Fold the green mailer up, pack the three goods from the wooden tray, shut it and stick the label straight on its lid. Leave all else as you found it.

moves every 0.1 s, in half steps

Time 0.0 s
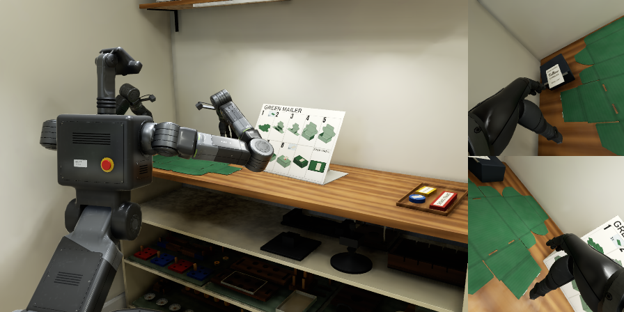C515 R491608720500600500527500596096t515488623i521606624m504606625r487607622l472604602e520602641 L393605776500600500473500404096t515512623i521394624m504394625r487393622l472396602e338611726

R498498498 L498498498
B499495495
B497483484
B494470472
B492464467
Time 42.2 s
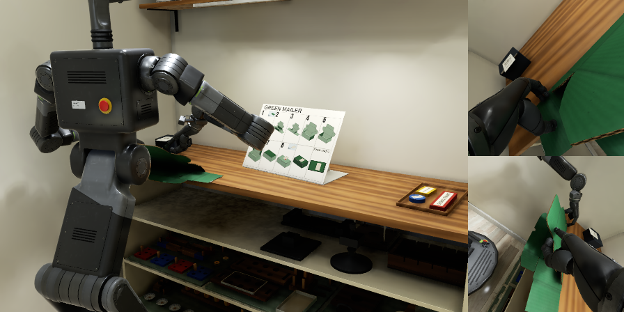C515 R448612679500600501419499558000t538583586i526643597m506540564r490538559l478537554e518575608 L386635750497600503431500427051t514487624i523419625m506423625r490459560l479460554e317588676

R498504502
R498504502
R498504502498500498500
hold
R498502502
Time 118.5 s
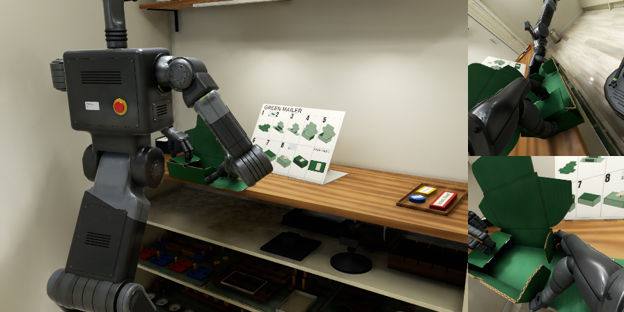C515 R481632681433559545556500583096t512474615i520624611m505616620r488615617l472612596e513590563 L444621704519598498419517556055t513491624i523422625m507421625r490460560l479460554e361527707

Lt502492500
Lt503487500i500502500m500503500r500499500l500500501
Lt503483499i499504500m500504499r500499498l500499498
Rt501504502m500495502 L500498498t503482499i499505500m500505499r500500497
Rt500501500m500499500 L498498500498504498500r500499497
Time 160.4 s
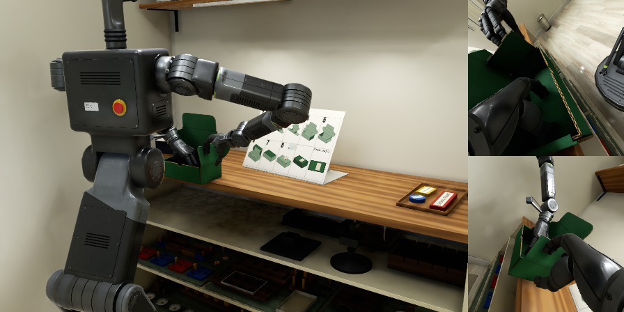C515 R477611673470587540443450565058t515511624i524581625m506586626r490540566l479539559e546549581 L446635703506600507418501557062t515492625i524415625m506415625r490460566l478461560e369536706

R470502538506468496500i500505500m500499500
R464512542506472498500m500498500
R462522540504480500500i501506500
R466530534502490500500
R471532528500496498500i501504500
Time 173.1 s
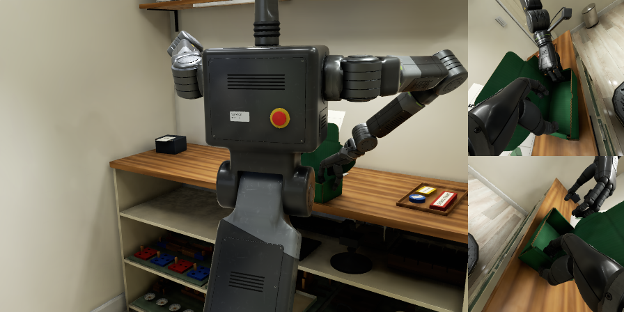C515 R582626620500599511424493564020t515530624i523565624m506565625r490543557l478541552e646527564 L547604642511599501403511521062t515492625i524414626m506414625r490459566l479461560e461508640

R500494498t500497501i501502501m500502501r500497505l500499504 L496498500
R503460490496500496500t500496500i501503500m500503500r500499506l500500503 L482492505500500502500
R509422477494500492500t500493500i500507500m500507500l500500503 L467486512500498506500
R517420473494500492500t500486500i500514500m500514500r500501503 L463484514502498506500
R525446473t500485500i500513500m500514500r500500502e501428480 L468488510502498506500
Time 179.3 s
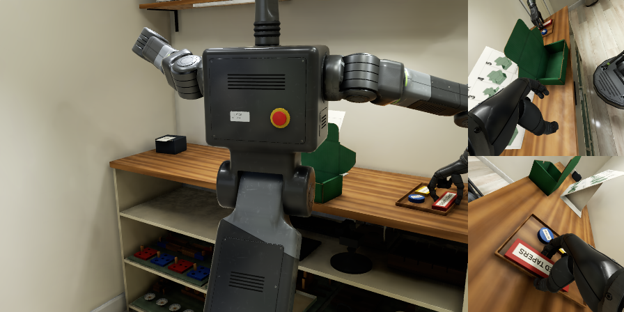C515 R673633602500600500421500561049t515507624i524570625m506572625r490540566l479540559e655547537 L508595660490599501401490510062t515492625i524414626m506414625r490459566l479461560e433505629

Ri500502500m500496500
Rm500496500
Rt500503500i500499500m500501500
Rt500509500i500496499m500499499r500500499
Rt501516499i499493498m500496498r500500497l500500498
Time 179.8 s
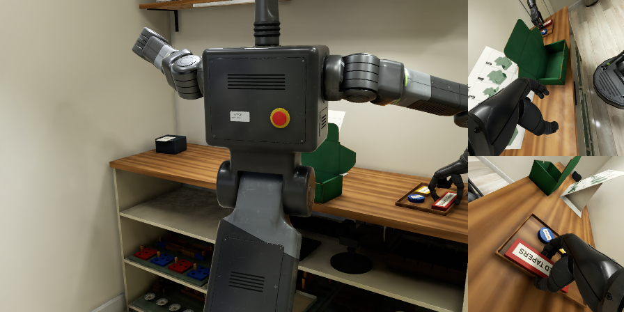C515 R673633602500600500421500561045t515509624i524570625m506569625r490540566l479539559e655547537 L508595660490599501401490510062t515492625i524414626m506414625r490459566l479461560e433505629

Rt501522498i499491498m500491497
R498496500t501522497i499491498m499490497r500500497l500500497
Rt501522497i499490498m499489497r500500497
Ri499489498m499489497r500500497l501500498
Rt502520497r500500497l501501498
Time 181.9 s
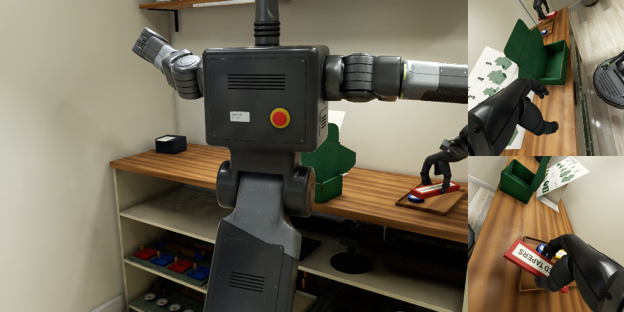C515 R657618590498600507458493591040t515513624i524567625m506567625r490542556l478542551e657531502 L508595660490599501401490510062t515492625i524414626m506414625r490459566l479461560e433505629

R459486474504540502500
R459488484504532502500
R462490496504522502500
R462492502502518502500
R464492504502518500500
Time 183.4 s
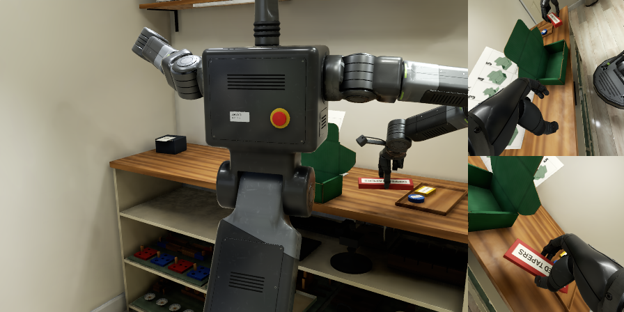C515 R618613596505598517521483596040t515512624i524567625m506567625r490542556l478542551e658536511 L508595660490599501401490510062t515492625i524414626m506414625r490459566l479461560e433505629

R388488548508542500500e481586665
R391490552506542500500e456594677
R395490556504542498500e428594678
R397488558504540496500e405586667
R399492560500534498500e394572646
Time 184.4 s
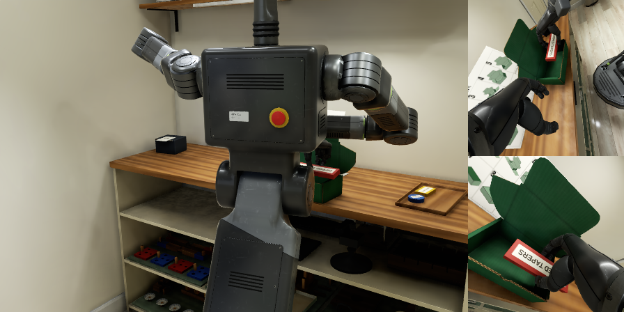C515 R569611630514598515563480575040t514513624i524567625m506567625r490543556l478542551e621566577 L507595660490599501401490510062t515492625i524414626m506414625r490459566l479461560e433505629

R455498549
hold
R502498500
hold
hold
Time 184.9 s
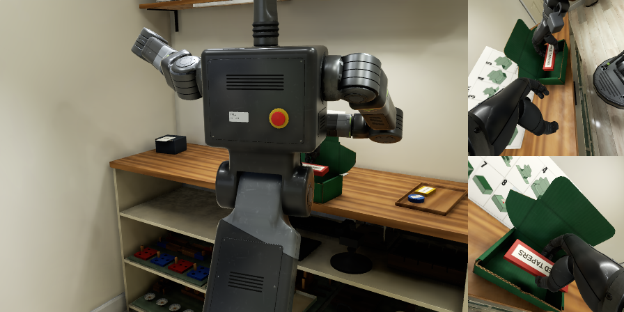C515 R563611636513598514563481575040t514513624i524567625m506567625r490543556l478542551e615566581 L507595660490599501401490510062t515492625i524414626m506414625r490459566l479461560e433505629

R500520506496502506500t502522497i498490497
R499552518487506513500
R501574520483506517500
R505574514483504515500e491520488
R506562506489502513500e495514490
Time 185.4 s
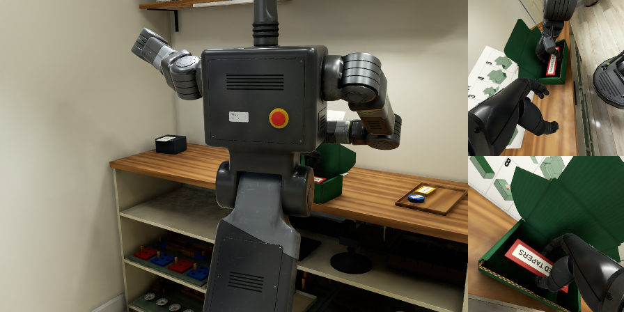C515 R563624639504600503567495574040t514513624i523567625m506567625r490543556l478542551e613571579 L507595660490599501401490510062t515492625i524414626m506414625r490459566l479461560e433505629

R504544500492500508500
R502532498
R500524498
R500514498
R500506498
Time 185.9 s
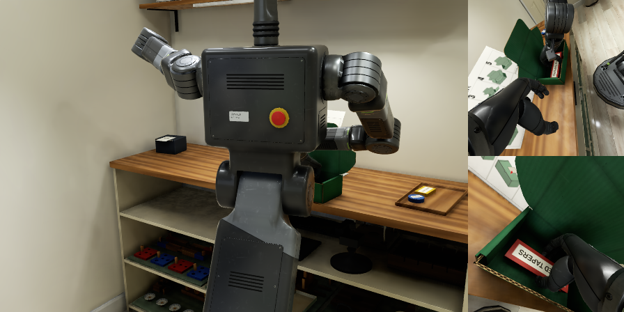C515 R563633640500600500567500574040t514513624i523567625m506567625r490543556l478542551e612574577 L507595660490599501401490510062t515492625i524414626m506414625r490459566l479461560e433505629

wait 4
R502498496
hold
R502498496
R502498496
hold
hold
Rt503521497
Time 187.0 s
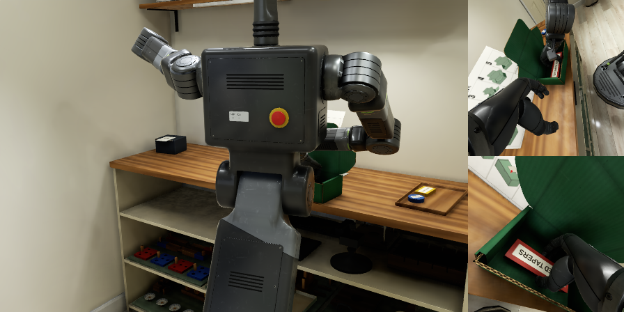C515 R563633639500600500567500574040t514513624i523567625m506567625r490543556l478542551e612574577 L507595660490599501401490510062t515492625i524414626m506414625r490459566l479461560e433505629

R500496494t501510499i500495499m500495498
R498494492t499500500i500501500m500500501
R496494492t499499500m500501500
R498496496t500499500i500502500m500502500
Rt500499500i500502500m500502499
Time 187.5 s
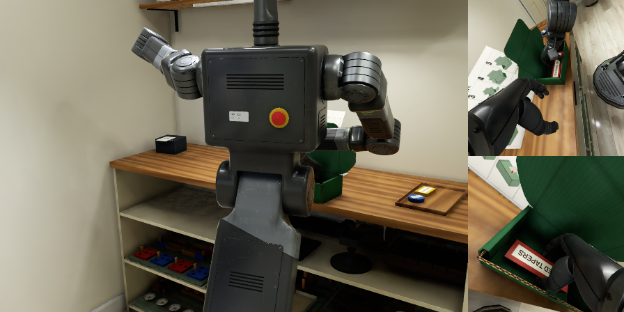C515 R563632639500600500567500574044t514510624i523569625m506569625r490543556l478542551e612574577 L507595660490599501401490510062t515492625i524414626m506414625r490459566l479461560e433505629

Rt500497500i500503500m500503500
Rt501493500i500512500m500513500r500498503l500500502
Rt501496500i500512500r500498506l501498505
Rt501500500r500500505l501497505
Rt501503500r500500503l501498505
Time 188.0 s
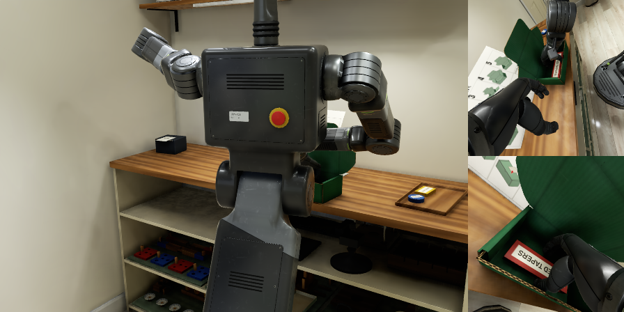C515 R563632639500600500567500574061t514506624i523581625m506581625r490541561l479540555e612574577 L507595660490599501401490510062t515492625i524414626m506414625r490459566l479461560e433505629

R502496498r500500502l500500503
R500472496504500496500t500503500r500500502l500500502
R500440496508500492500t500504500r500500502l500500502
R505416482515500487500t500503500r500500502e515472513
R516410463519500483500e526470507
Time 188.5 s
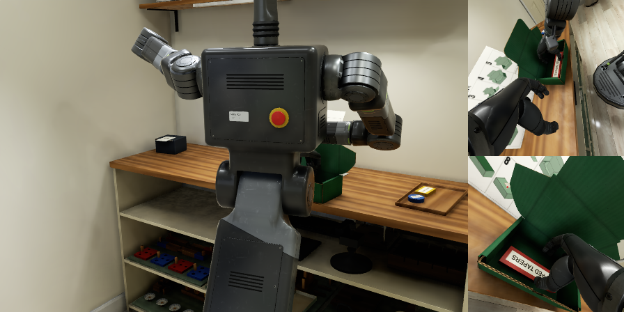C515 R563623638505600505567493574057t515511624i523582625m506582625r490541564l478540559e613571579 L507595660490599501401490510062t515492625i524414626m506414625r490459566l479461560e433505629

R535424438519500483500r500499501e542478490
R552446421515500485500r500499501e555486471
R567470408509500489500r500499501e568492452
R575486406506500494500e573492438
R579500410e576490428
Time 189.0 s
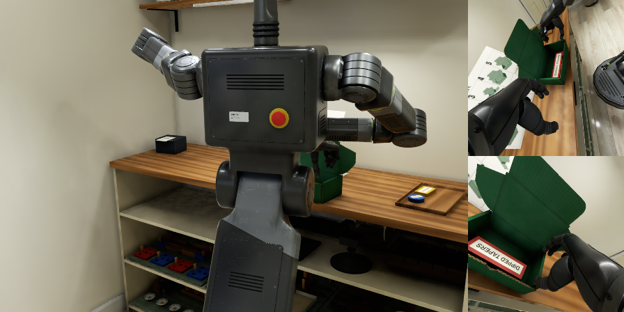C515 R578610617516597518565476572056t515511624i523582625m506582625r490540566l479540559e628567570 L507595660490599501401490510062t515492625i524414626m506414625r490459566l479461560e433505629

R584504417498502500500e578482420
R590506427496502502500e581470407
R599506437494500504500e582454395
R603506448492500506500e578444388
R608508460492500506500e568436384
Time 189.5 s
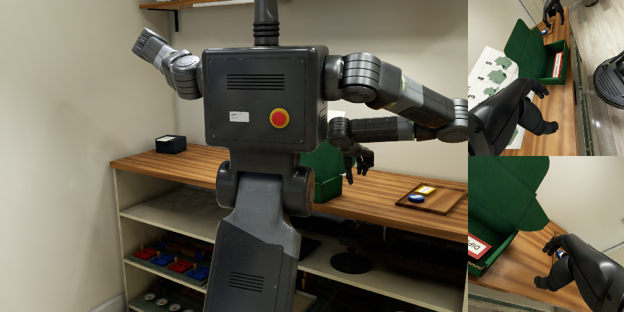C515 R602612602513598514566482573056t515511624i523582625m506582625r490540566l479540559e648558546 L507595660490599501401490510062t515492625i524414626m506414625r490459566l479461560e433505629

R611512480492498506500e552436389
R616514500492498506500e539436402
R617516512492498508500e526442418
R615516516492496508500
R613518518492496508500
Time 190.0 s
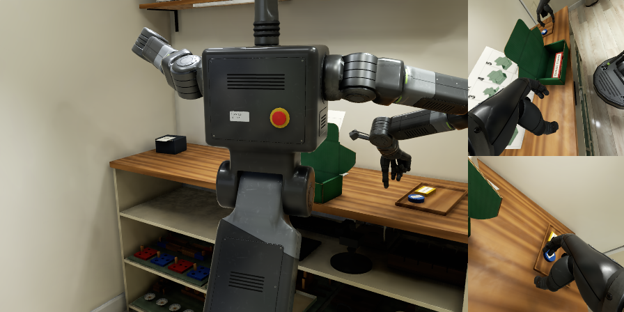C515 R631617602506600506565491576056t515511624i523582625m506582625r490540566l479540559e657543523 L507595660490599501401490510062t515492625i524414626m506414625r490459566l479461560e433505629

R611522522492498506500
R608530526492498506500
R604538530490498507500
R571528522494500506500
R531510510
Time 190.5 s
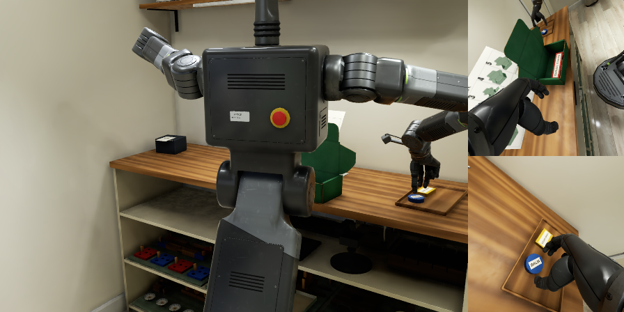C515 R654625608499600500564501576056t515511624i523582625m506582625r490540566l479540559e658541521 L508595660490599501401490510062t515492625i524414626m506414625r490459566l479461560e433505629

hold
hold
hold
hold
hold
R498500500
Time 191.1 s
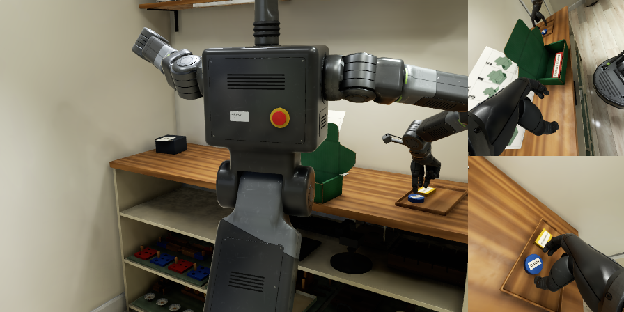C515 R654624608500600500565500576056t515511624i523582625m506582625r490540566l479540559e658541521 L507595660490599501401490510062t515492625i524414626m506414625r490459566l479461560e433505629

R496500500
hold
hold
hold
R492512504t500496500i500504500m500504500
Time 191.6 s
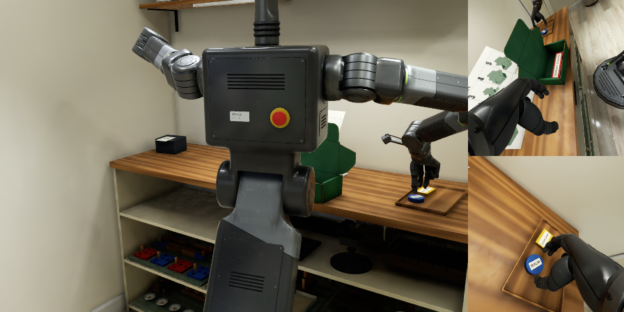C515 R654625609500600500565500576056t515511624i523582625m506582625r490540566l479540559e658541521 L508595660490599501401490510062t515492625i524414626m506414625r490459566l479461560e433505629

R486526509
R486532507e497512524
R492528502
R498522502
R498520498
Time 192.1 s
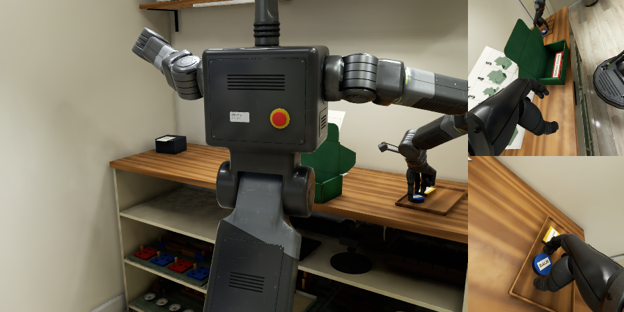C515 R652632610500600500565500576064t515507624i523586625m506586625r490540566l479540559e657544526 L508595660490599501401490510062t515492625i524414626m506414625r490459566l479461560e433505629

R498512498
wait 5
R500496498
hold
hold
hold
Rt500506500i500495500m500495500
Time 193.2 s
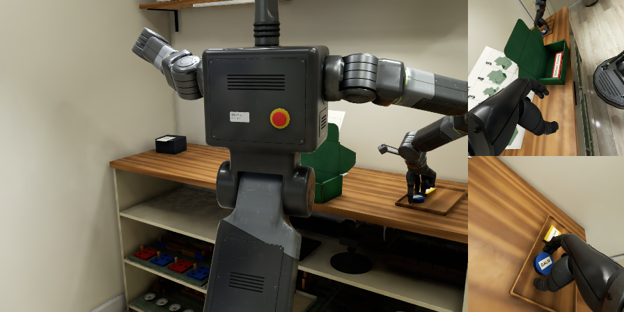C515 R652633610500600500565500576064t515508624i523586625m506586625r490540566l479540559e657545526 L508595660490599501401490510062t515492625i524414626m506414625r490459566l479461560e433505629

hold
Ri500495500m500495500
Rt500504500i500495500m500495500
R498498498t500504500i500495500m500495500
Rt500504500i500495500m500495500
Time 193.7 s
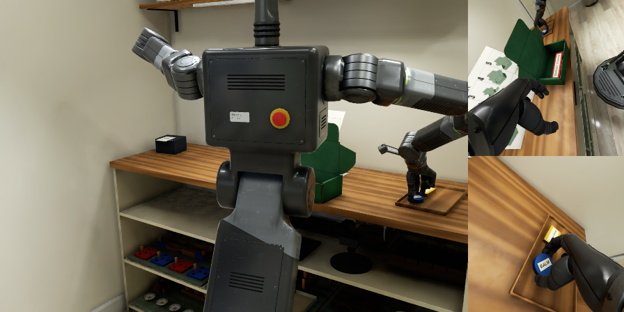C515 R652633610500600500565500576048t515515624i523577625m506578625r490540566l479540559e657545526 L508595660490599501401490510062t515492625i524414626m506414625r490459566l479461560e433505629

Rt500499500i500495500m501500500
Ri500495500
Rt500505499i500499499m500497499
Rt501514498i500497499m500493498r500501498l500500498
Rt501521497i499494499m499491498r500500497
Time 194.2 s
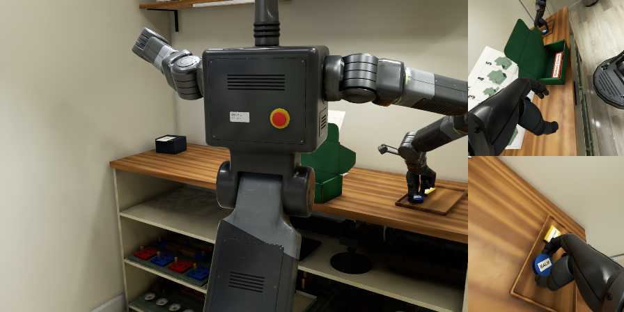C515 R652633610500600500565500576046t515515624i524576625m506577625r490540565l479540559e657545526 L508595660490599501401490510062t515492625i524414626m506414625r490459566l479461560e433505629

Ri499492499m500491498l501500497
Rt501519497i499490499m500490498r500500497
Rm500489498r500500497l501501498
Rr500500497l500500498
R500494500r500500497l500500498
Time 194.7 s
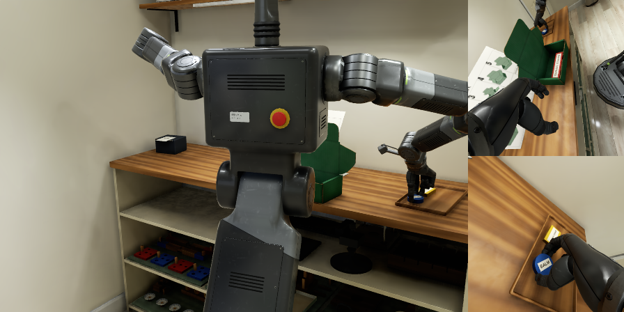C515 R652633610500600500565500576045t515516624i524575625m506577625r490540561l479540555e657545526 L508595660490599501401490510062t515492625i524414626m506414625r490459566l479461560e433505629

R498474498
R492452496r500501497l500501498
R470440492502500496500
R443442483506500496500
R419450476508500494500r499501499l500501498
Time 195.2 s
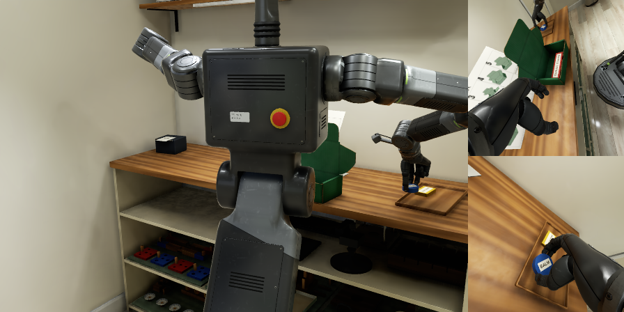C515 R644622608502600503565497576045t515516624i524575626m506577625r491541557l479541553e658542523 L508595660490599501401490510062t515492625i524414626m506414625r490459566l479461560e433505629

R404462471508502494500
R394468472508502492500
R392474472508502492500r500501499e492524536
R388478474508502494500e489532551
R387480476508504494500e480544567
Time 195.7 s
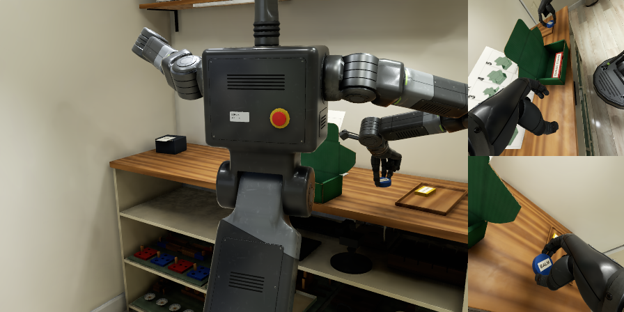C515 R618615601509599510566487574045t516516624i524575626m506577625r490542556l478542551e656547528 L507595660490599501401490510062t515492625i524414626m506414625r490459566l479461560e433505629

R389482486508504494500e468556582
R392480502508502494500e457560596
R393486524506500494500e442562609
R398490542506500494500e428558614
R403492555506500494500e420548609
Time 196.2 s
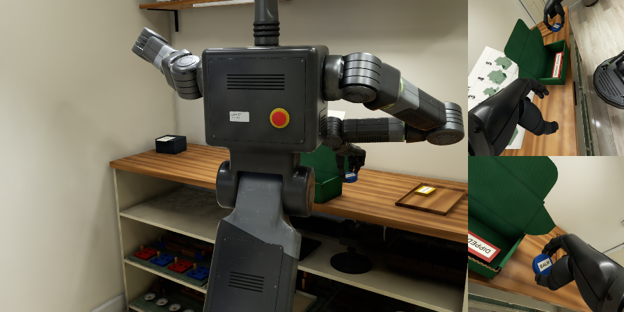C515 R591611606514598516566478572045t516516624i524575626m506577625r490542556l478542551e644561552 L507595660490599501401490510062t515492625i524414626m506414625r490459566l479461560e433505629

R409494559e419538597
R419496566500500500500e422524582
R428502574498500502500e428516572
R432506582496500504500e429508564
R438508577496500504500e435506554
